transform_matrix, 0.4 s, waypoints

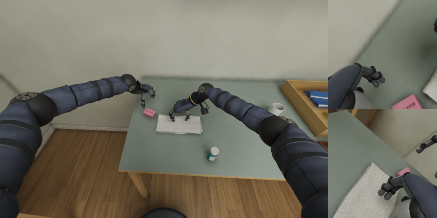R 602 -90 54, 0 0 -100, 2 100 0, 55, tips 15 12 124, 24 82 126, 7 82 125, -10 40 66, -22 39 59. L 684 89 113, 0 0 -100, -88 47 0, 74, tips 15 -2 125, 24 -91 125, 7 -92 125, -10 -40 66, -22 -39 59. Base. Head 0 49. Camera 128 0 677, 66 0 -75, 0 -100 0
right matrix: -1.000 0.021 0.001 0.602 0.021 1.000 -0.001 -0.090 -0.001 -0.001 -1.000 0.054; gripper: 0.055; thumb: 0.015 0.012 0.124; index: 0.024 0.082 0.126; middle: 0.007 0.082 0.125; ring: -0.010 0.040 0.066; little: -0.022 0.039 0.059
left matrix: -0.467 -0.884 0.001 0.684 -0.884 0.467 -0.003 0.089 0.002 -0.002 -1.000 0.113; gripper: 0.074; thumb: 0.015 -0.002 0.125; index: 0.024 -0.091 0.125; middle: 0.007 -0.092 0.125; ring: -0.010 -0.040 0.066; little: -0.022 -0.039 0.059
base: 0.000 0.000 0.000
head: -0.001 0.850

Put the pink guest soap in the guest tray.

right matrix: -1.000 0.029 0.001 0.605 0.029 1.000 -0.001 -0.089 -0.001 -0.001 -1.000 0.022; thumb: 0.015 0.011 0.124; ring: -0.010 0.040 0.065; little: -0.021 0.039 0.059
left index: 0.024 -0.092 0.125; middle: 0.006 -0.092 0.125; little: -0.021 -0.040 0.058
